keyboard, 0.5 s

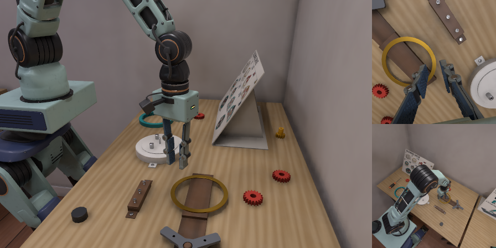R -27 373 602, 0 100 1, -84 0 55, 28. Base. Camera 466, 0 42 91, 100 1 0

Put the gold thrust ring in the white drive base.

> d1 f51 s2 x4
